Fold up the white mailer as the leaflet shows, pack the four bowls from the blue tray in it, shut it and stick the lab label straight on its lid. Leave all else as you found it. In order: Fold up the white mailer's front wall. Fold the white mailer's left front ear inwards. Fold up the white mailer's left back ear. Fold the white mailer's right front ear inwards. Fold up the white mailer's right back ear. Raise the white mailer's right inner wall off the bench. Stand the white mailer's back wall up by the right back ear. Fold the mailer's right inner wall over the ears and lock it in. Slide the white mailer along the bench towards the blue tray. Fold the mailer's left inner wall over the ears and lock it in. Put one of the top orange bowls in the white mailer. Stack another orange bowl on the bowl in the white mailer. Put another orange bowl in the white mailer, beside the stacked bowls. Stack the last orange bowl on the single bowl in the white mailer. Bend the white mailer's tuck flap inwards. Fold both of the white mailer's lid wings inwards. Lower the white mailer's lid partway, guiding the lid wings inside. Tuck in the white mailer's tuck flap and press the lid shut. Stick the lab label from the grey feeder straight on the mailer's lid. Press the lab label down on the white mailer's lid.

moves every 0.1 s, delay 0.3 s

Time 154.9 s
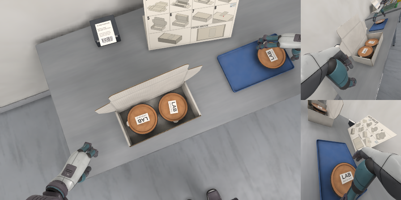C579 R641752356497600501407497537119t522475645i530641647m506642647e721687252 L439721235510599505473507404037t521471653i530413655m506413654e428671096

R499528499t500499499
R500518499t500500499
hold
hold
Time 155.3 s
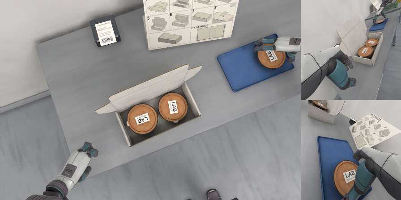C579 R640760356497600501407497537119t521471643i530645644m506646645e720690252 L439721235510599504473507404037t521471653i530413655m506413654e428671096

hold
hold
hold
Rt500503503i500496503m500497503
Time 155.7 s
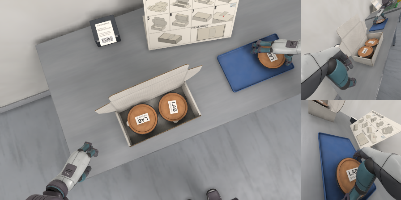C579 R641764355497600501407497537119t522471642i530645644m506646645e719692252 L439721235510599504473507404037t521471653i530413655m506413654e428671096

Rt500505504i500494504m500495504
Ri500494504m500495504
Rt500502501i500498501m500499500
Rt500503500i500497501m500498500
Rt500511502i499492502m500496500
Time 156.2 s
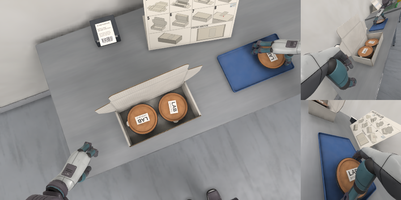C579 R641764355497600501407497537119t521473645i530641647m506642648e719692252 L439721235510599504473507404037t521471653i530413655m506413654e428671096

Rt501519505i499486504m500492501
Rt501518505i499488503m500493501
Rt500516505i500487504m500495502
Ri500486505m500496502
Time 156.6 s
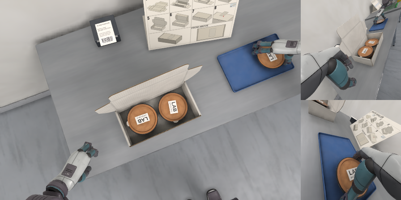C579 R641764355497600501407497537119t521482647i530635649m506637648e719692252 L439721235510599504473507404037t521471653i530413655m506413654e428671096

Rm500496502
R500501500t500512503i499488504m500497501
Rt500507502i499490504m500497501
Rt499503501i499492503m500498501
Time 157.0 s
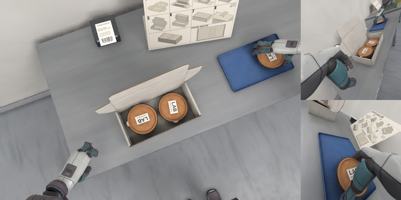C579 R641764355498600501407498537119t522483648i530636649m506635650e719692252 L439721235510599505473507404037t521471653i530413655m506413654e428671096

Rt499500499i499493502m500499500
R500500500t499507501i499487504m500497501
R500496500t500515503i499482505m500494501
R500487501t500516504
R500474501t500518504i499481506m500492502
R500460500i499480506e505484500
R498446500e505479501
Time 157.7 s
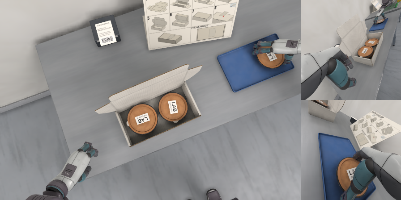C579 R641762356498600501407497537119t522483649i530636649m506635650e720691252 L439721235510599504473507404037t521471653i530413655m506413654e428671096

R488445493
R472457481500499500500t499516503i499482505m501494501
R459474470500498500500
R452486465500498500500t499514503i499483505
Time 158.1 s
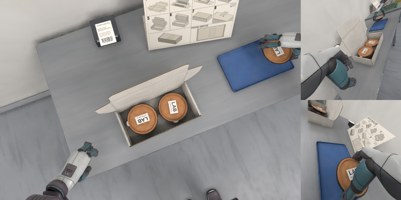C579 R639743355497600501407497537119t522483649i530636650m505635651e722684251 L439721235510599504473507404037t521471653i530413655m506413654e428671096

R450494462499498500500t499513503e499496502
R450496461499498501500m501495501
R450495462500498501500
R450496462500498501500t499513502
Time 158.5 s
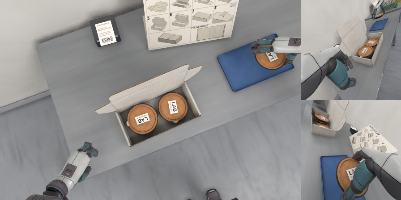C579 R620736341498600501406498534119t522483649i531636650m506635651e722682251 L439721235510599504473507404037t521471653i530413655m506413654e428671096

R450496461500498500500t499512502i498485505
R450496461500498500500t499511502e485503512
R450496462500498501500t499509502i498484505e483502513
R450496462499497501500e479504515
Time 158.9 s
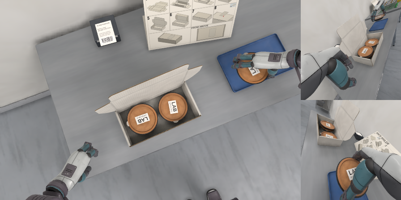C579 R599734324498600501405498532119t522484649i531637650m506635651e719683254 L439721235510599504473507404037t521471653i530413655m506413654e428671096

R450496462t499508502m500495501e477506516
R449497463500498501500e472507518
R447497466500498501500t499508501e465508520
R444498470500498501500m501496500e458508522
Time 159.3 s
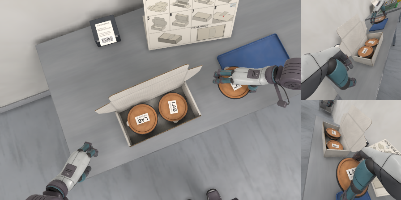C579 R580733310498600501404498529119t522483649i530637650m506635651e713684259 L439721235510599504473507404037t521471653i530413655m506413654e428671096

R441499476500498500500i499486504
R440500482500498500500i499484505m501496501
R439501486500498501500t498510502i499482505m501495501
R438503488500498501500t498511502i499481505e443508517
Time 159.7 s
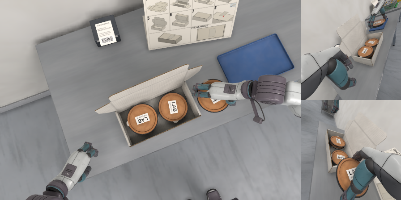C579 R554732295498600500404498527119t522483649i530636650m506635651e693689270 L439721235510599504473507404037t521471653i530413655m506413654e428671096

R445513491501498500500e448509513
R457528497i498483505e460515506
R474532501501499501500t499511502e476517501
R490517502
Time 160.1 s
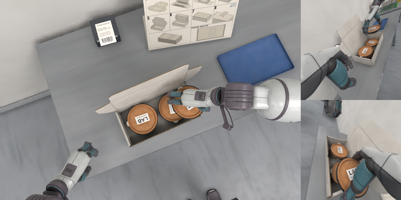C579 R529734290498600500403498524119t521483649i531636650m506635651e669692277 L439721235510599504473507404037t521471653i530413655m506413654e428671096

Ri498481505
hold
hold
Ri499483505
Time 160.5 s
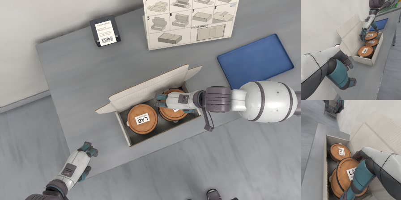C579 R522743290498600500403498523119t521483649i530636650m506635651e662697278 L439722235510599504473507404037t521471653i530413655m506413654e428671096

R499501501
R499509501
R500519501t500510502i498481505
R500524501
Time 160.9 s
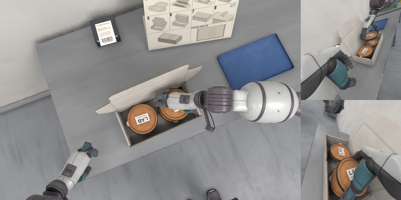C579 R522743290497600501403497523119t521483649i530636650m506635651e663697277 L439721235510599504473507404037t521471653i530413655m506413654e428671096

R499524501
R499521501
R500518500
R501510500
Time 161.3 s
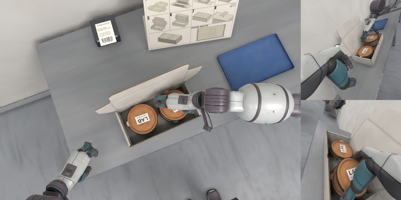C579 R522752291497600501403497523119t522483649i530636650m506635651e663702276 L439721235510599504473507404037t521471653i530413655m506413654e428671096

hold
R500499500
hold
R500500500t499507502i499487504m500496501 L501498502500499500500t500498500i500502500m500501500
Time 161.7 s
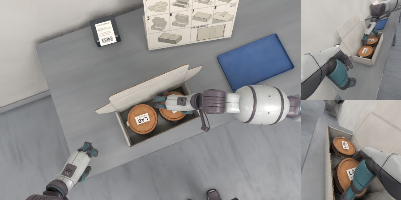C579 R522757291497600501403497523119t522483649i530636650m506635651e663704275 L439721235510599504473507404037t521471653i530413655m506413654e428671096

R500501500t500502500i500496501m500499500 L507486513501496501500t500499500i500501500m500499500
R500497500t500500499i500501500m500501500 L514473524503492501500t501494499i500503499m500501500
R501473499i500501500e500484505 L518466531504490502500t500499500i500501500
R504446498500501500500t500499500i500500499m500501499e503471508 L518464532504490502500i500499500m500499500
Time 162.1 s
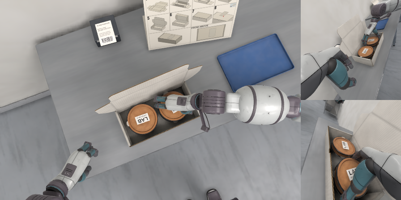C579 R522758291497600501403497523119t522482649i530636650m506635651e663705275 L440719237509599505475507403035t521470653i530415655m506413654e428671097

R515435499499503501500t500499499i500500499m500501498e513467507 L518465531504490502500t500495499i500503500m500501500
R529443501498505501500t499497498i500502498m500503497 L518466530504490502500t501488497i500508498m500504499
R546456506497507502500t499496498i500504498m500504498 L518466531504490502500t501487497i500509498
R557465510497510503500t500496499 L519464532504490502500t500505502i500497501m500501501
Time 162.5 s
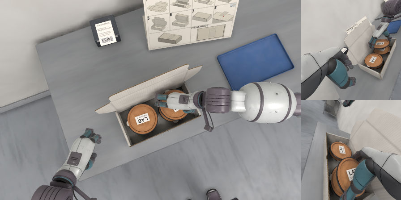C579 R523743290497600501403497524119t522481648i531637649m506637650e663699277 L446706249506599511487511401033t521468653i530415654m506413654e427673105

R563471512496511503500t500497499m500502499 L519466532503490502500t499510503m500500501
R561471513496512503500e558482480 L519466532503489502500e501497543
R550469519495515504500i499500500m500501500e547481482 L519470534503489502500e503495547
R537467525493519506500 L522476535502489502500e505496551
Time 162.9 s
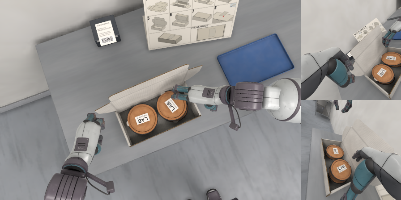C579 R542725293493600499407494536119t522476646i531641647m506640648e680690275 L454692262502599516502516401023t522461652i530420654m506416654e426674119

R525468531491522507500t500499500 L526487538499489501500e509498558
R515470536491523507500 L529495541496488500500e513497564
R499479539491524506500 L530500542495488500500e517496565
R483489542491524505500 L530504540495488500500e519496560
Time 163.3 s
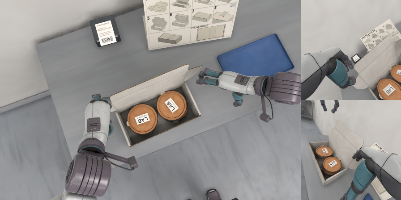C579 R561711301484598493419491558119t522475645i530641647m506642648e700683267 L462680277498598519518519403030t521467654i530416655m506416654e427673139

R468494544491524503500 L526512535496490499500
R464499542492523502500 L521519527497492499500
R474501526496515501500 L511516515
L504506504500498501500
